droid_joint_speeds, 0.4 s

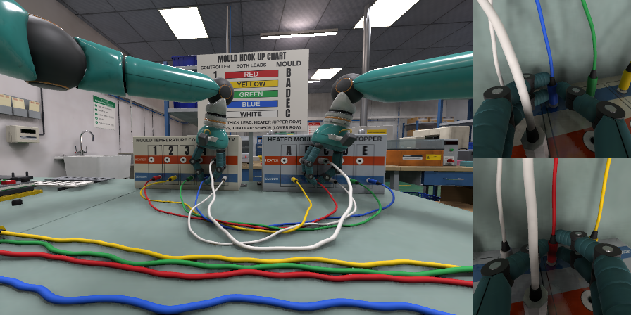R joints 102 64 -59 84 93 -83 -50, 622 -184 46, 14 24 -96, -8 97 23, 5, tips 0 -11 145, 12 10 146, -12 11 147. L joints 118 45 -77 75 82 -96 -42, 629 123 47, 14 20 -97, 12 97 22, 5, tips 0 12 145, 12 -10 146, -12 -10 147. Torso joints 357. Base. Camera 183 6 126, 100 6 -5, 6 -100 0

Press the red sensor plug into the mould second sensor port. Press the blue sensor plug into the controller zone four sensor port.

[0.00, -0.02, 0.00, -0.04, 0.00, 0.00, -0.02, 1.00, 0.000, 0.002, -0.003, 0.000, -0.004, -0.002, 0.000, -0.003, -0.003, 0.00, -0.02, 0.00, -0.04, 0.00, 0.00, -0.02, 1.00, 0.000, -0.009, -0.006, 0.000, 0.008, -0.004, 0.000, 0.008, -0.005, 0.000, 0.000, 0.000, 0.000]
